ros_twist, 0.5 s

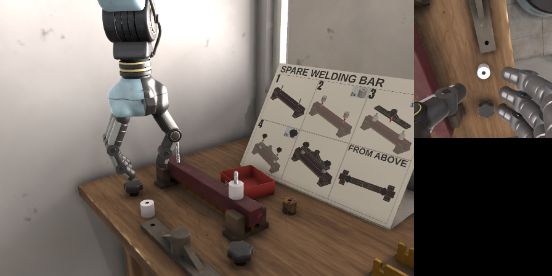R 663 -326 125, 0 0 -100, -26 97 0, 46, tips 0 -36 176, 30 33 178, 0 33 178, -30 33 178. Camera -69 -401 426, 94 -7 -33, -9 -100 -3

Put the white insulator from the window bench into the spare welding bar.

twist: {linear: {x: 0.001, y: 0.003, z: -0.036}, angular: {x: 0.00, y: 0.00, z: -0.01}}
gripper: {position: 0.046}
thumb: {thumb_x: 0.000, thumb_y: 0.000, thumb_z: 0.000}
index: {index_x: 0.000, index_y: 0.000, index_z: 0.000}
middle: {middle_x: 0.000, middle_y: 0.000, middle_z: 0.000}
ring: {ring_x: 0.000, ring_y: 0.000, ring_z: 0.000}
